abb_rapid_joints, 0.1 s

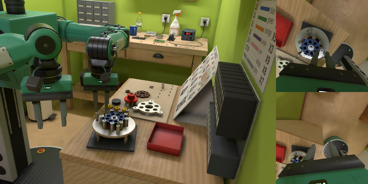R joints 88 79 -71 117 -83 105 -79, 460 -431 182, 0 0 -100, -88 -48 0, 46. L joints 92 -11 -85 74 90 -95 14, 513 -216 126, 0 1 -100, -95 -33 0, 24. Torso joints 528. Camera 766 -878 503, -17 90 -41, 98 21 6
T_ROB_R: MoveAbsJ [88.3,78.6,-71.1,116.8,-82.6,105.4,-79.5], vmax, fine, tool0;
T_ROB_R: g_MoveTo 46.0;
T_ROB_L: MoveAbsJ [91.8,-11.4,-84.7,73.8,90.0,-95.4,14.3], vmax, fine, tool0;
T_ROB_L: g_MoveTo 23.8;
Set_torso [528.2];

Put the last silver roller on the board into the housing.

T_ROB_R: MoveAbsJ [88.3,78.4,-71.1,116.8,-82.6,105.5,-79.4], vmax, fine, tool0;
T_ROB_L: MoveAbsJ [93.9,-9.7,-82.3,74.7,91.6,-98.0,13.3], vmax, fine, tool0;
